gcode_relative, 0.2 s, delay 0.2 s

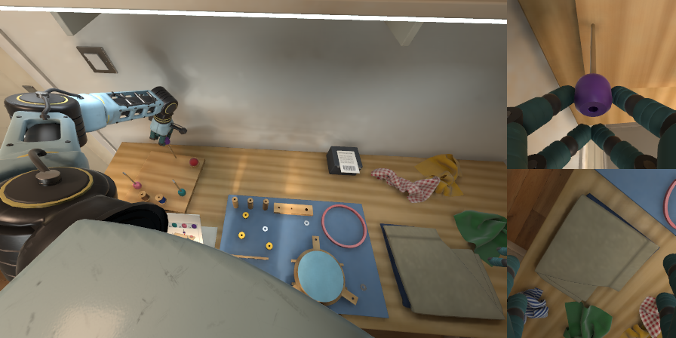R 378 -439 333, 0 0 -100, 50 87 0, 112, tips 19 -66 131, 19 66 131, -19 66 131, -19 -66 131. L 404 626 158, -11 41 -90, -97 -25 0, 25, tips 18 22 131, 19 -19 131, -19 -7 130, -19 6 131. Base. Head 29 57. Camera 114 34 759, 47 26 -84, 48 -88 0

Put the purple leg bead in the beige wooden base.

T2 G91 G1 X0.0 Y0.0 Z-3.8 A0.0 B0.0 C0.0 S9.9
